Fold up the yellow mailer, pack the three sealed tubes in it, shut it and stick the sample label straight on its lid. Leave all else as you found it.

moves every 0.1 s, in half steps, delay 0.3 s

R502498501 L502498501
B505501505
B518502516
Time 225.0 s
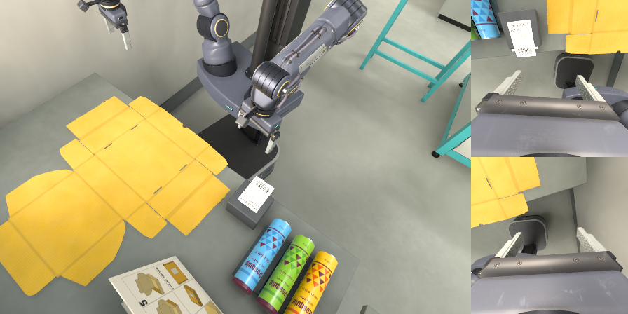C557 R412675485500600500432500574110e468600538 L535668375500600500432500574110e588598433

B534504530
B545506541
R497502495 B547507543
L500502498 B539506536
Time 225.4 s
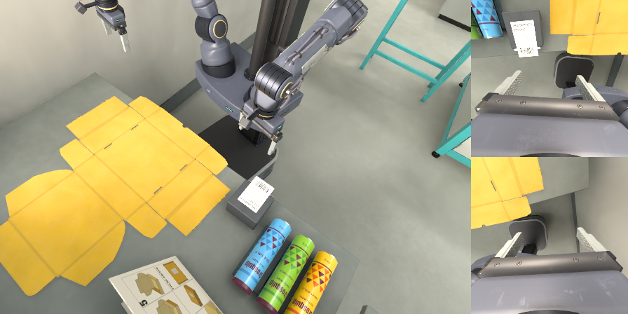C557 R410674479500600500430500572110e465600534 L537668372500600499430500572110e587598431

B526504523
hold
hold
R501498506
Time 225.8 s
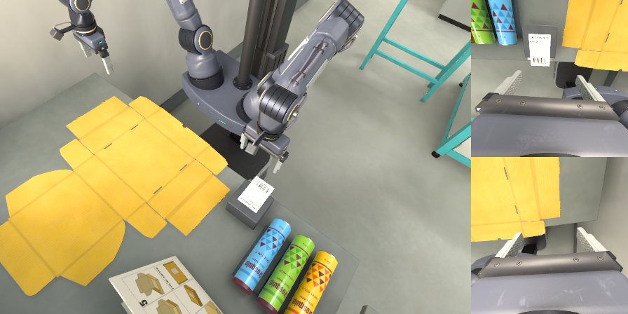C557 R401675448500600500423500563110e450600510 L539669357500600500423500563110e583598422

hold
hold
hold
hold
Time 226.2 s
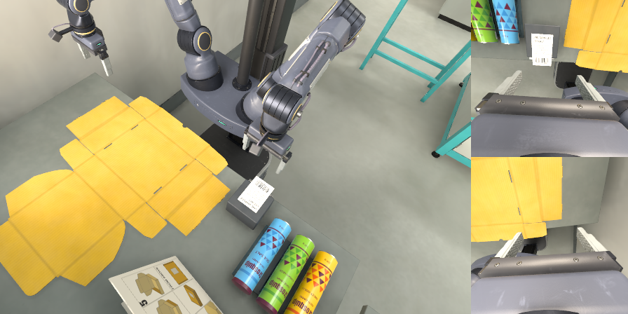C557 R402674447500600500422500563110e449600507 L540668357500600500422500563110e583598421

R491516480 L467518490
R481534455 L430538476
R473544441500500498500 L407552468502502501500
R473542443498502499497 L410550469500500502497
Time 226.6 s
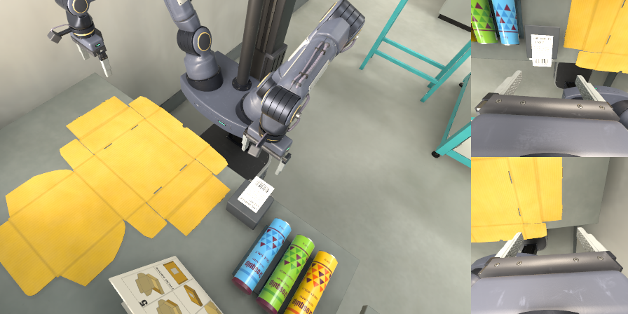C557 R401675446500600500422500563110e449600507 L539669356500600500422500563110e583598421

R476540444 L412548470500500502500
R477540448498500499495 L415544474500500502495
R476540446 L415546472
R476540446 L414548470500502502500
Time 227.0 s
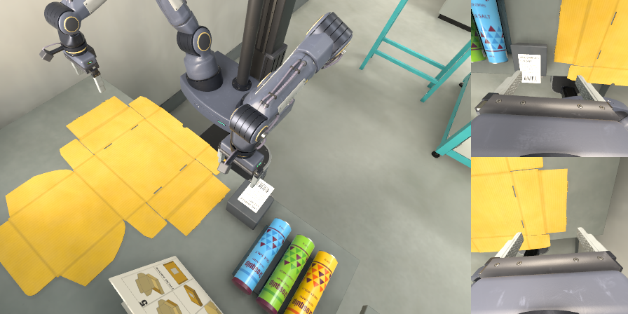C557 R395684434501600500423501563110e441603496 L520679349500600501422499563110e572600407

R476540444498500500500 L412548470
R476540444 L414546470
R476542444498502499500 L414548470499500502500
R476540446498502499497 L414548470499500504497
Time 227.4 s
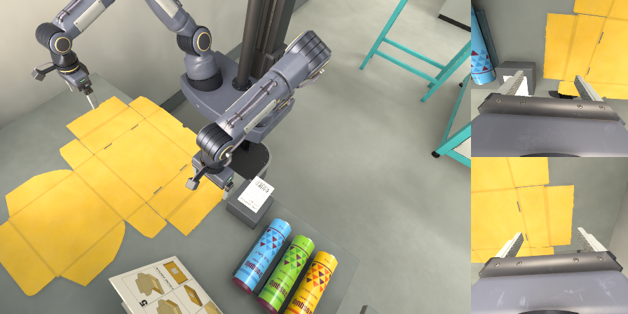C557 R390693423502600499423502563110e434609485 L502689343499600502423498564105e559605395

R476540446 L415546472
R476540446 L415546472500500502500
R476540444498500500500 L412548470500502502497
R476540444 L412548470
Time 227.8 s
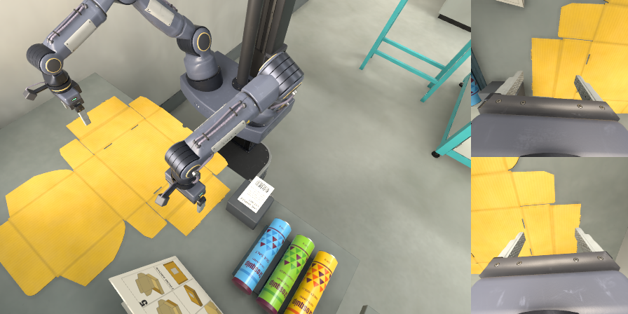C557 R385702411503600498423504564102e428618474 L484700336498600502423497564105e543614385

R476540446498500499500 L415546472
R479538450498500499497 L421544472500500502500
R486524468 L449528484
hold
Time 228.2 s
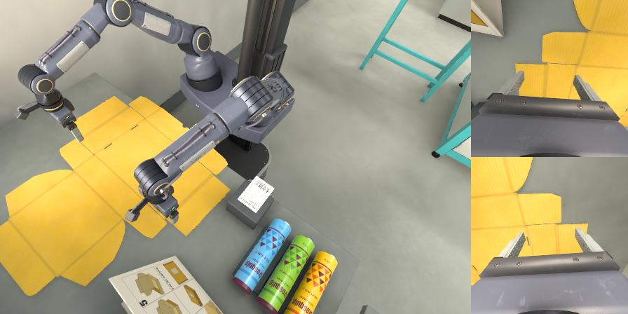C557 R379710399504600498423504564102e423629463 L465710330497600503423496564101e527628377

hold
hold
L502500500
hold
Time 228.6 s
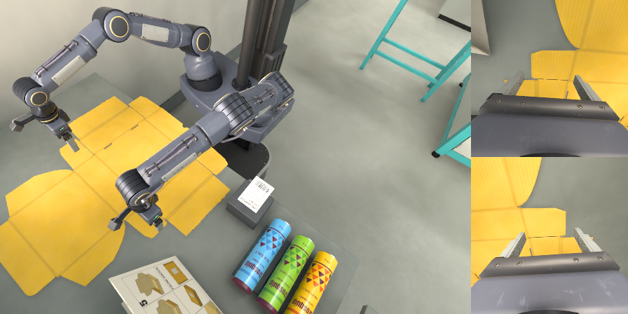C557 R377715393504600497423505564099e421638456 L456715327497600504423495564101e517640375

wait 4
R502496501 L502496501
hold
hold
L502498501
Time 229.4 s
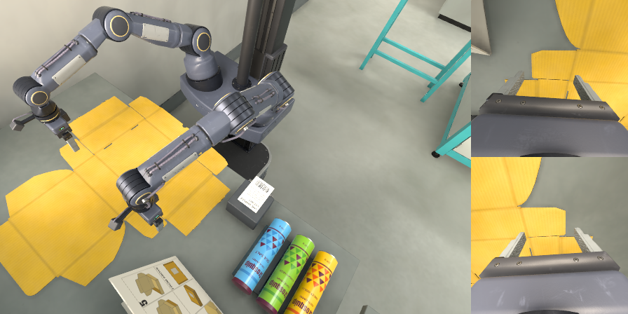C557 R377715393504600497423505564099e421638456 L456715327496600503423495564101e517640375

hold
R502506501 L502504501
R504540501 L504538501
R506572500 L506572499
R504562501 L504564499
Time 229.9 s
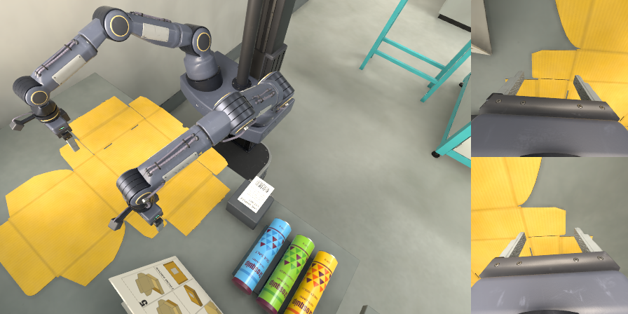C557 R377714393504600497423505564099e421638456 L456715327496600503423495564101e517640375

R502534501 L502534500
R502514501 L502516501499500502500
R502514501 L503516503
R502510501 L502508501
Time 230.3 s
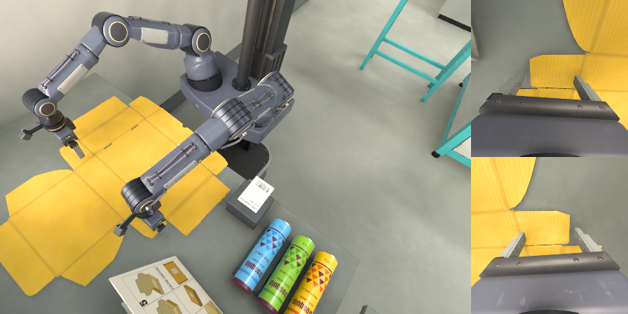C557 R377726393504600497423505564099e420642455 L457726326496600504423495564101e516644373

hold
hold
R506500499 L497500505
R509500496 L494500508
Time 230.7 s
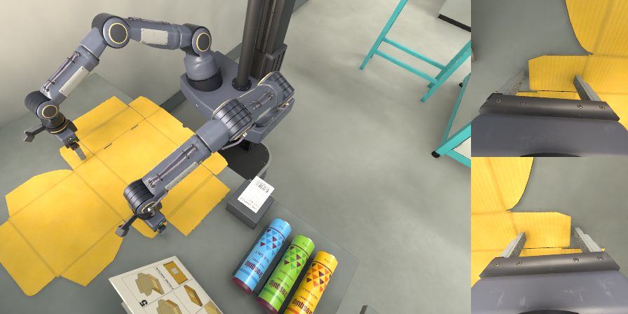C557 R378729393504600497423505564099e420643454 L457728327496600503423495564101e516644373

R513500493 L490500509
R512500491 L490500509
R510500491 L492500508
R507498494 L494500508
R505492497 L497494505500502502497
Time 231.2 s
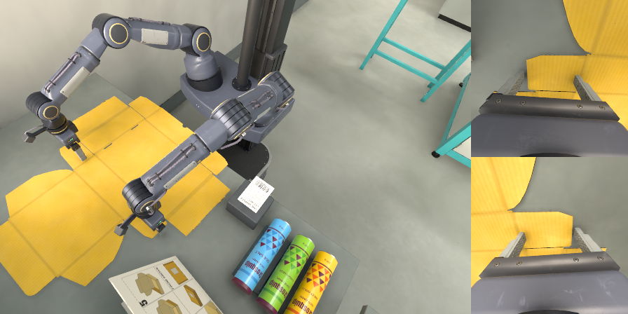C557 R378729392504600497423505564099e420643454 L456729327496600503423495564101e516645373

R507486496 L495486505
R507474496498500499500 L496474507503500503500
R509464496495500495500 L494464508506500507500
R513452493486500485500 L490452511514500515500
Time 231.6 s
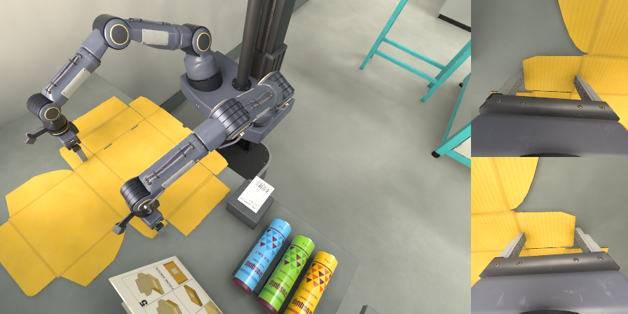C557 R379729392503600497423504564100e421643453 L455729328497600502423496564102e515645374

R514444490477500475500 L489444513521500526500
R516438488474500469500 L487440516526500531500
R519436487473500468500 L484438516527502532500
R523440484474500469500 L480442519526502531500
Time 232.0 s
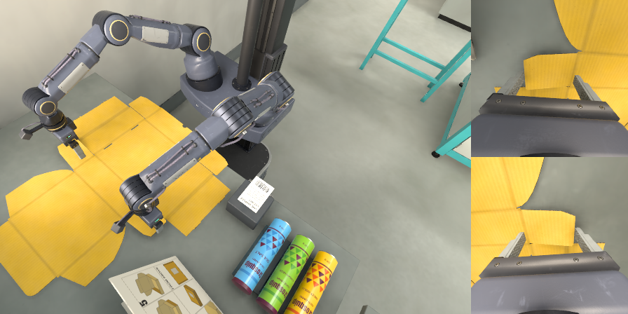C557 R380722391507600494424509564101e420640455 L455722328492600506424490564100e517643373

R524444482474500471485 L477444522524500531485
R522452482477500473500 L479452522524500529500
R521462484479500474470 L480462519521502526470
R523474484 L481474521514502515500
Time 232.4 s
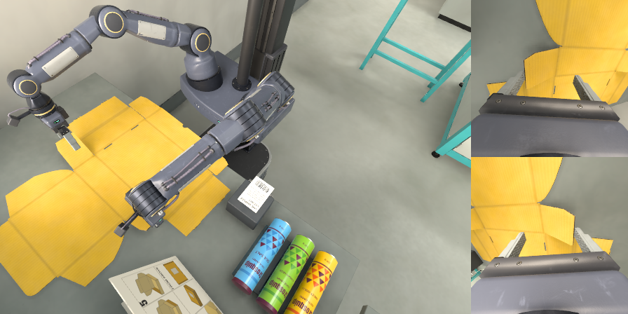C557 R382710389527594477429535561100e416640462 L452710330473594523428465560100e525641370

R528484479494498491474 L475482525506500507462
R531490476 L470490530503500503500
R531494476498500499484 L468496531503500503476
R534500473 L468502531
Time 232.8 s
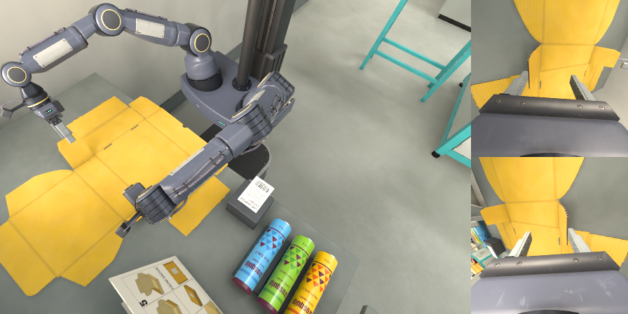C557 R385701386540585466435553555070e414641465 L449701333459585534435447555078e529642368

R538502470 L467504531
R540508469 L463510534
R543514467 L460516539
R543524465 L458526539
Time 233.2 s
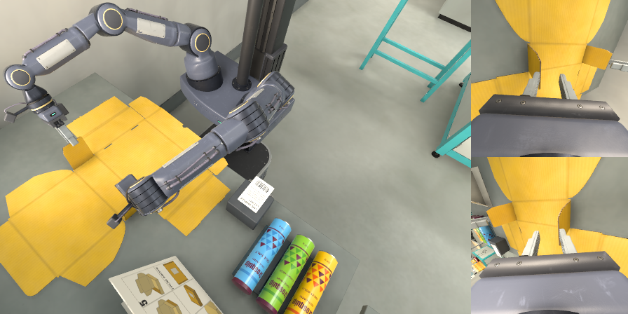C557 R392699381541584465436554554040e416640463 L443699338458584534436446554039e526641369

R545528464 L456528540
R540536471 L465536533
R532548478 L475546525
R517556487 L485556516
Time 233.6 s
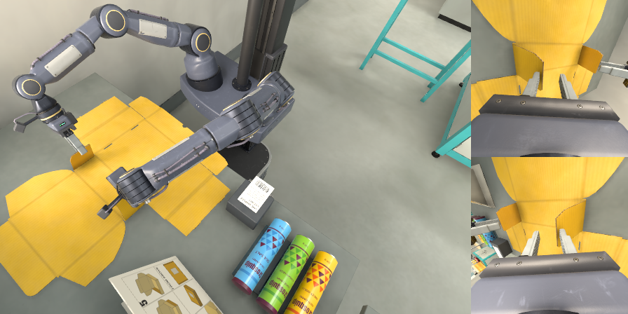C557 R400702374542584465436554554040e418639459 L434702345458584535436445554039e521641371

R511558493 L492558510
R504548499 L499550504
R504540501 L502540501
R502530501 L502532501
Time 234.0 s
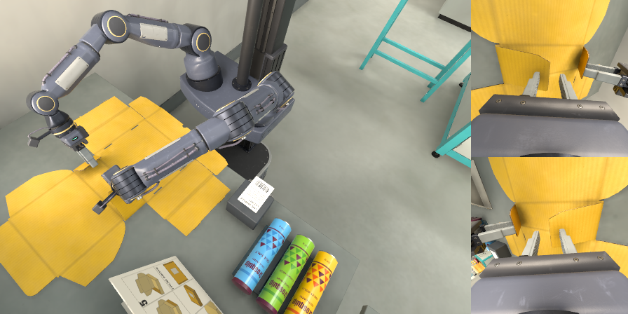C557 R406712369542584465436554554040e419642456 L428711351458584535436445554039e517645372

R500522502 L500522502
R500512502 L500510502
hold
hold
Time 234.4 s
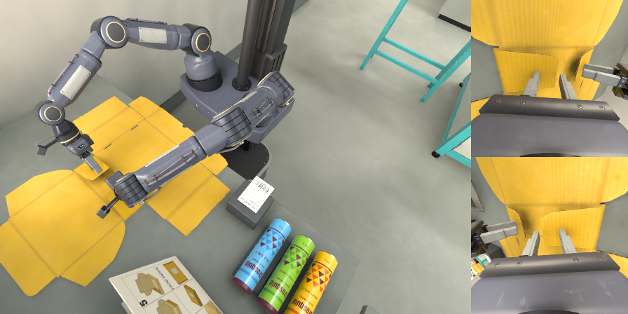C557 R407720368542584465436554554040e418646455 L428721351458584535436445554039e516649371

hold
hold
hold
L502500501
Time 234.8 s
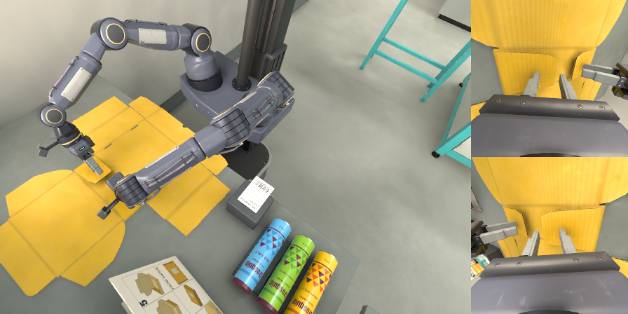C557 R407722368542584465436554554040e417647455 L427722351458584535436445554039e516650371

R499492502500500500503 L504492499500500500503
R490458511 L512458491
R478420520500500500520 L524420482500500500520
R465402533 L538402472
R457412542500500502528 L550412463498502499528
R445428553503500505500 L561428454497500495500
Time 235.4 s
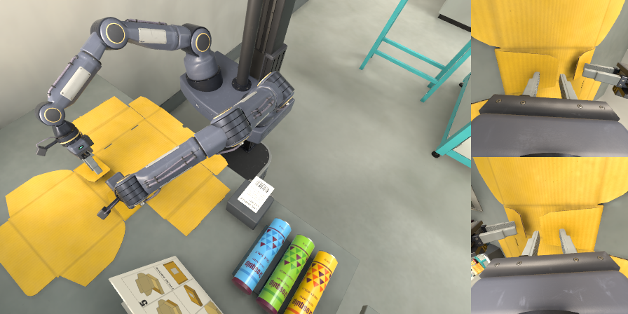C557 R406719369542584465436554554042e417645455 L428719350458584535436445554041e517648371

R442440564506500509520 L575440454494500491520
R457466583511500512500 L592466471491500488500
R471488600514500515504 L605486490488500484504
R485504613515500517500 L614504504485500483500e572438515
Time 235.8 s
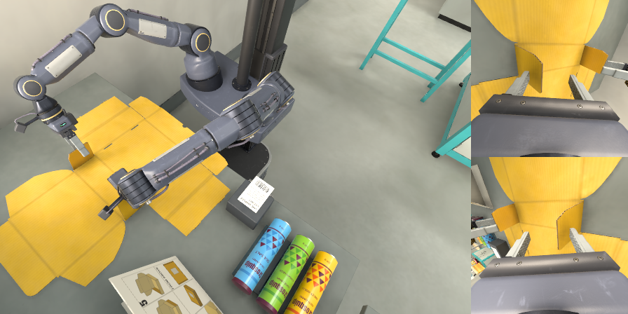C557 R396701377540585466435553555085e417638461 L438701342459585534435447555084e523640371

R493514611515500517500 L610516512485502481500e567444520
R497528610517498518500e517452560 L609528514484500479500
R497538604517498520500e517462551 L604536513484500479503
R498550599517500520500 L600550514483500480500
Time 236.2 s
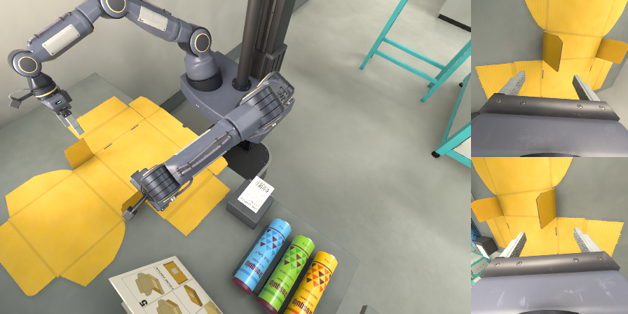C557 R389697397531591473430541559098e419628473 L459697339468591526430459558097e536628373

R500556597520500522503 L597558517482500478500
R501564595520500522500 L591564518482500476500
R502560582517500520500 L582560515483500480500
R501538553512500514500 L552538510488502486500
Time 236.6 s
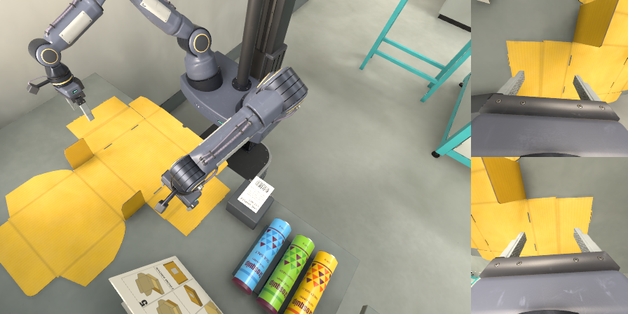C557 R388705419518597484426524562098e423618485 L480705341481597515426476562100e547618379

R501512520 L522512505
R500500502 L502500501
hold
hold
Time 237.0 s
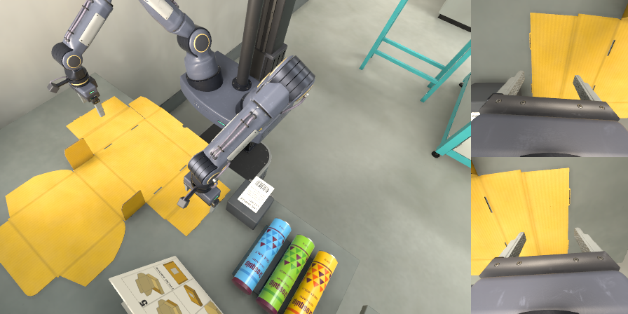C557 R388717435504600496424506564101e426614488 L497717344495600503424494564100e550614383

hold
R500536500 L500538500500498500500
R500568500 L498570500
R501564498 L497564503
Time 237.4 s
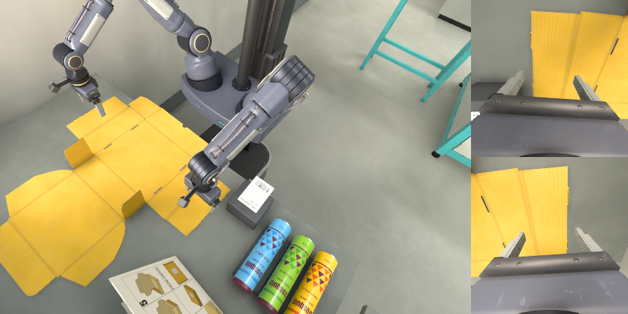C557 R388717435504600497424505564101e426614488 L497717344496600503424495565100e550614383

R505532497 L497532505
R511510495 L496510509
R513502493 L492502510
R513500493 L490502511
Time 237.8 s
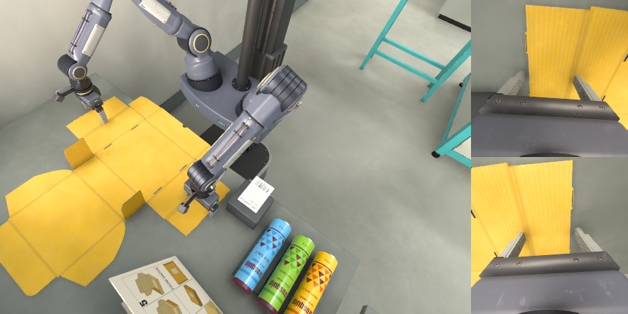C557 R388728435504600497424505564101e423619485 L496728344496600504423495564100e546618379

R509500494 L492502510
R505496497 L496498507
R503490497 L497492505
R503482497 L497484505
